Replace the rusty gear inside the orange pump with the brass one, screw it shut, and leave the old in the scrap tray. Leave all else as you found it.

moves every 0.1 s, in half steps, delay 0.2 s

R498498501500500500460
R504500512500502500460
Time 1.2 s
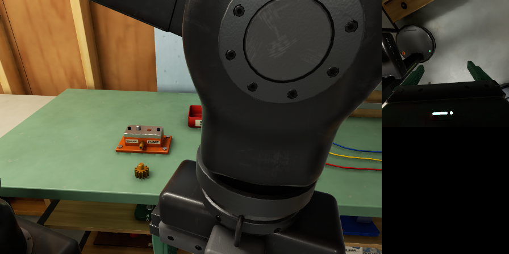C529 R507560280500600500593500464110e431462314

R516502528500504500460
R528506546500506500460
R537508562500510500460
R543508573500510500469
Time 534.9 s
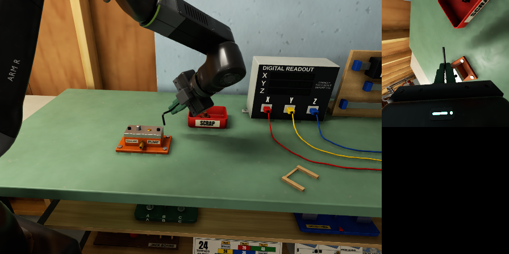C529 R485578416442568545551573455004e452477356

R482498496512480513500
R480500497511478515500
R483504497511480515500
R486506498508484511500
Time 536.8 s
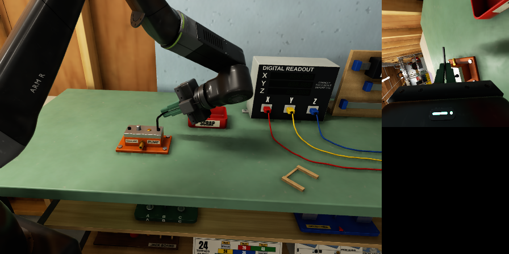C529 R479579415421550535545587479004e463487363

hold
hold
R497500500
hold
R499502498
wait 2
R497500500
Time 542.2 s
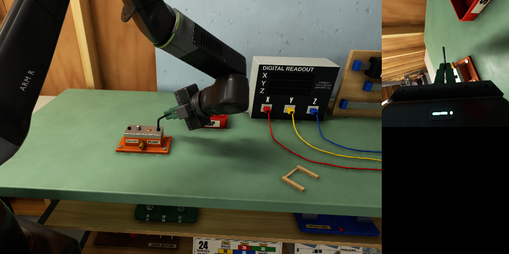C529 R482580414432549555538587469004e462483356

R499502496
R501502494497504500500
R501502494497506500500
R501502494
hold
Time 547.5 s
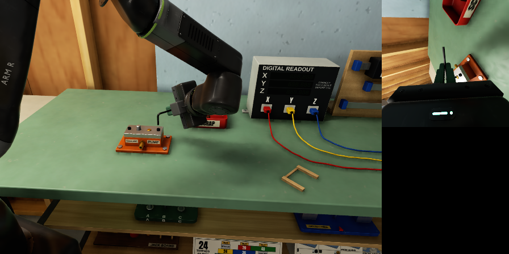C529 R484576413447549569530587461004e456477349

R490498500500498500500
R481498501500496500500
R475498503502494499500
R471498504502492499500
R467498502503492500500
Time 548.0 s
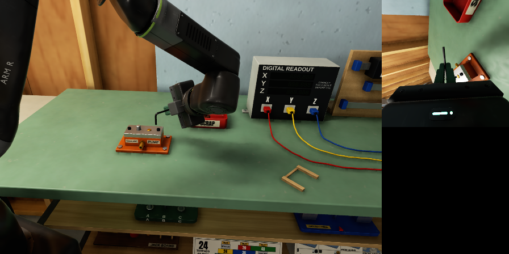C529 R481576413446549568531587461004e455476350

R464496501503492500500
R466496500502490499500
R466496500502490499500
R465496503502490499500
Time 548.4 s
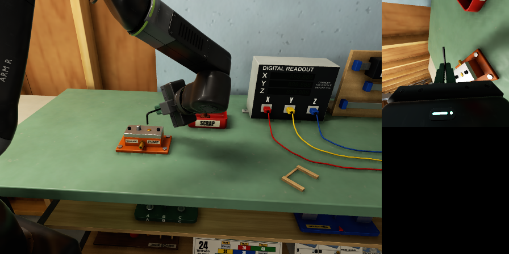C529 R475576414442548565533588465004e453476351

R465496503502492499500
R465498503502492499500
R468502503503490500500
R470506502501490502500
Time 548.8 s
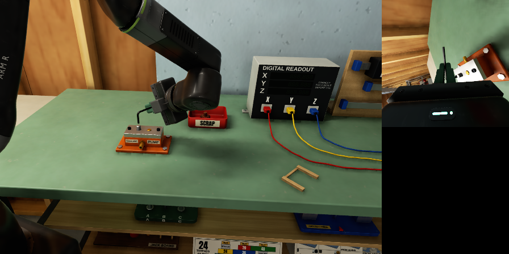C529 R468576415438548562536588468004e450474352

R471510501500490500500
R478510501502492499500
R487506502500494500500
R493502500
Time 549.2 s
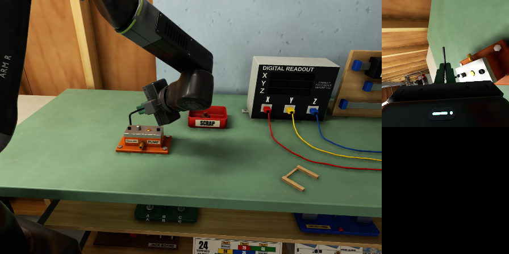C529 R462577415433547557538588472004e449475354

hold
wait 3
R498500497
hold
R497502500
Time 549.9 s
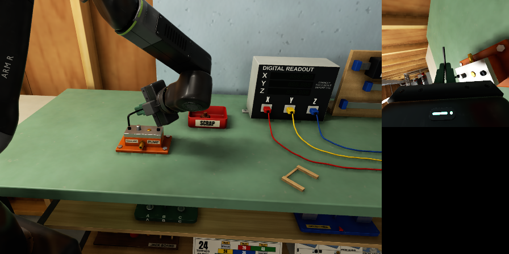C529 R461578415432547556539588472004e449475355

R497502500
R497502500
hold
R497500500
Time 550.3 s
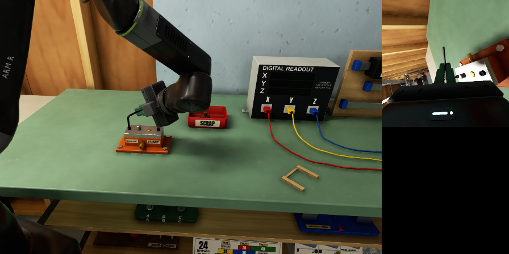C529 R460579415432547556539588472004e450476355

R497500500
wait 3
R499500498
R499502498
hold
R497502500
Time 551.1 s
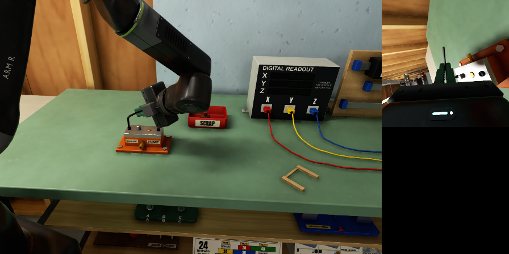C529 R460579415432547556539588472004e450476356

R497502500
R497504500
hold
hold
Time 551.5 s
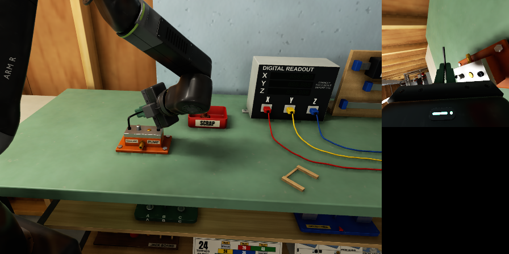C529 R461580415432547556539588472004e451476356

R497500500
hold
R497502500
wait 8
R499502498500504497500
R500502497500508497500
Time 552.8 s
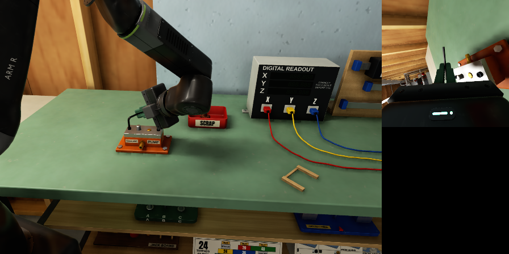C529 R461580415432547556538588472004e451476356

R502502496502510499500
R504502495502510499500
R504502495500510497500
R503502493500508497500
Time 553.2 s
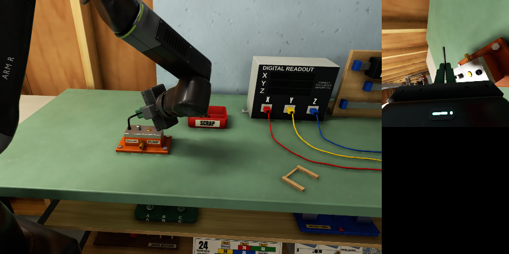C529 R461580415435547560536588471004e451476355

R503502493499508498500
R503502493499508498500
hold
R501502494
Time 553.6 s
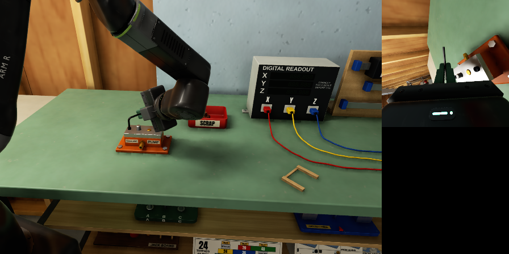C529 R462580414439547565534588468004e450475353

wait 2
R503502493499504498500
R504502492499508498500
R504502492499510498500
R504502492499510498500
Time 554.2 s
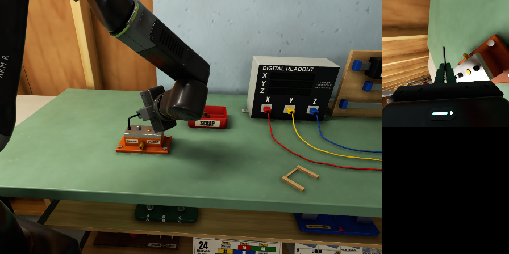C529 R462580414441546566533589468004e449474352

R504502492499510498500
R506502491498510497500
R506502491498510497500
R504502492499510498500
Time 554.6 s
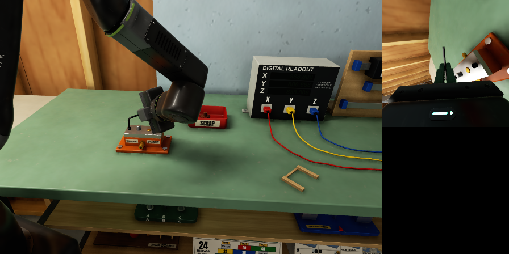C529 R463580414446546570531589466004e449473351

R504502492499508498500
R504502492499508498500
hold
hold
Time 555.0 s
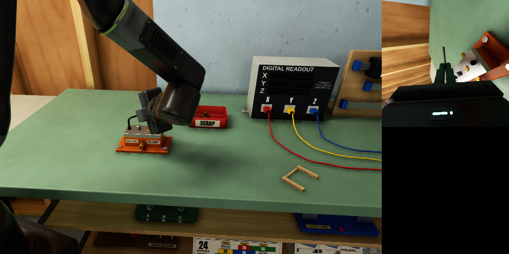C529 R463580413451546574529589464004e447472349

hold
R504502492499506498500
R506502491499510498500
R506502491499510498500
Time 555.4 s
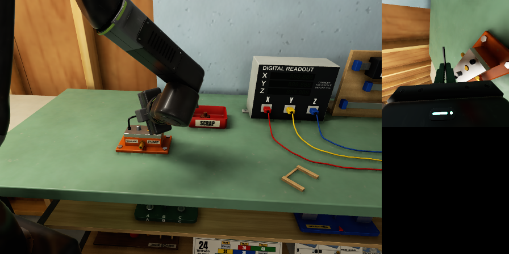C529 R463580413453546575528589463004e447472348

R507504490497510500500
R507504490497510500500
R507504490496510498500
R507504490496510498500
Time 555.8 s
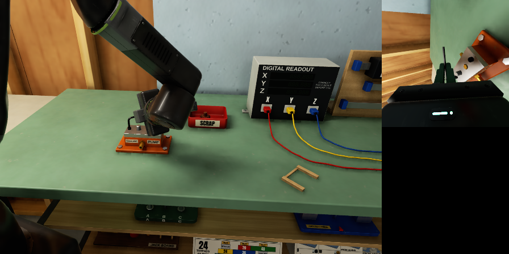C529 R464580413458546578525589461004e446471347

R507502490499510498500
hold
hold
R504504492496502498500
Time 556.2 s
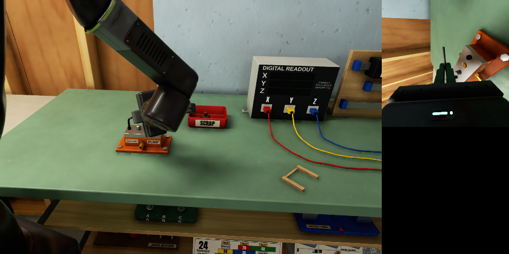C529 R464580412463546581523589460004e445470346

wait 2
R504502495499500498500
R500502497499498498500
R500502500497496500500
R498502504499496498500
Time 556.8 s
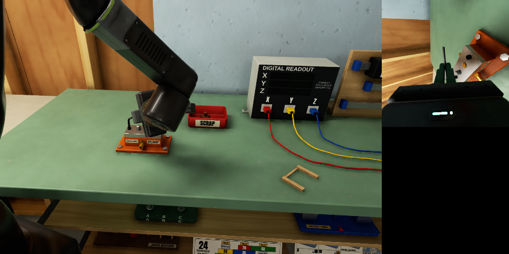C529 R464580412463546581523589460004e445470346

hold
hold
R500502500499500498500
hold
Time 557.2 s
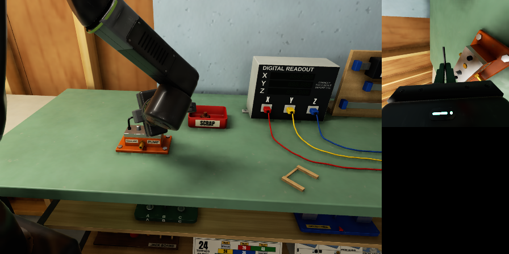C529 R464580412461547579523588460004e445470346

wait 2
R500500500
R500496500
R500492500
R500488500
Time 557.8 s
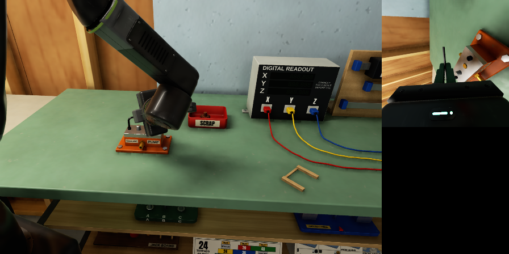C529 R464580413461547579523588459004e445470346

R500486500
R499486498
R499488498
R497488500
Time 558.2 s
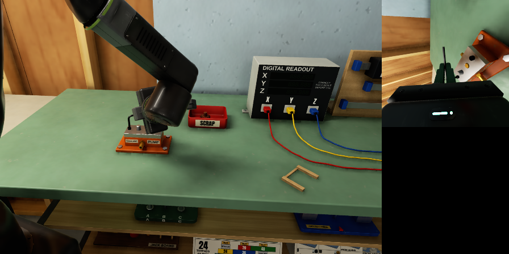C529 R464579413461547579524588459004e443469345

R498490501
hold
hold
R497498500
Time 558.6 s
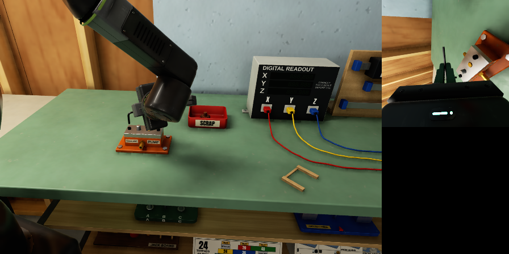C529 R464576413461547579524588459004e441468344

hold
hold
R509486496
R523472491499500498500
R537468486494498495500
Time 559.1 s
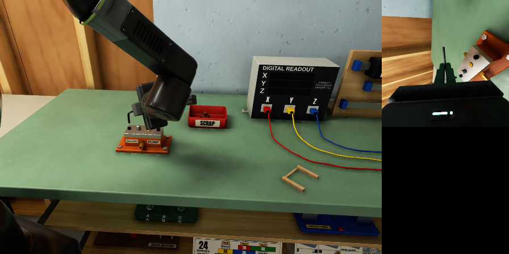C529 R464576413461547579524588459004e441468344

R544474483489498491500
R549488482485498489500
R550498481479496485500
R549506482475496483500
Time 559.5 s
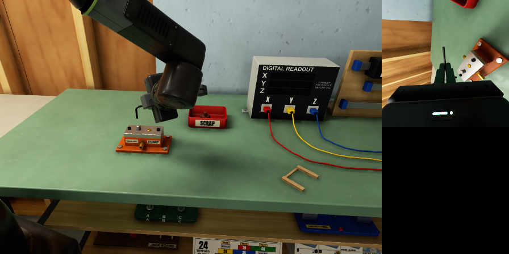C529 R472570410462552576527585455004e439467341

R547508483474496484500
R549510482474496484500
R550510481474496482500
R548510480474496482500
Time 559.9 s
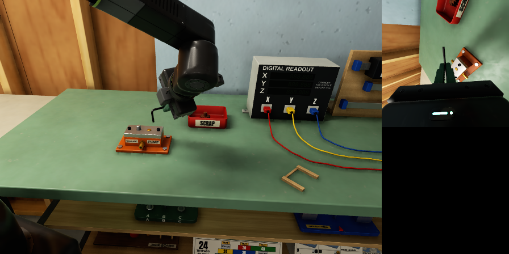C529 R483571406466568565538573443004e439467342

R548508480474498482500
R549506479474498482500
R549504479474496482500
R550504481475496483500
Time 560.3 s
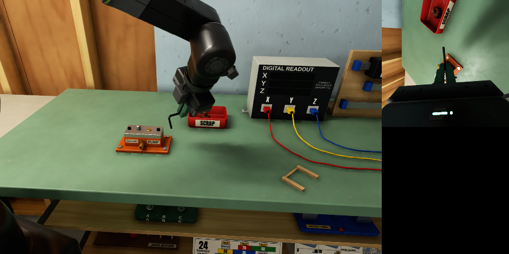C529 R494573401474583549548555431004e440468344

R550506481474496484500
R551508478473496483500
R551506478474496482500
R551506478474496482500
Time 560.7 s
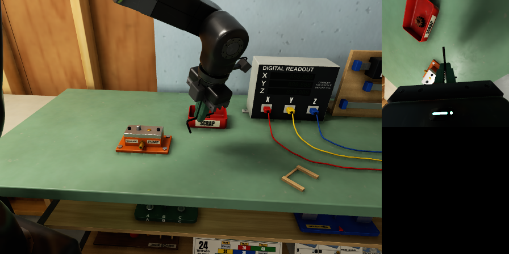C529 R506575397484594531555534424004e442470348

R551504478474496482500
R552504480475496483500
R552502480475496483500
R551504478474496482500
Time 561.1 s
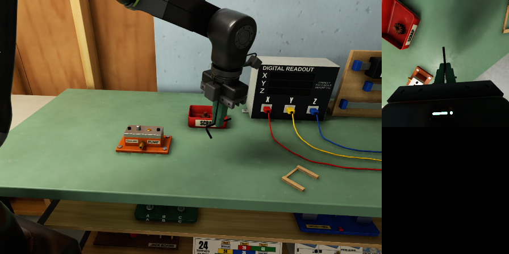C529 R518576392496599511561511421004e446472352

R550502476474496482500
R552506477475496483500
R557512476478496484500
R562518473483496483500
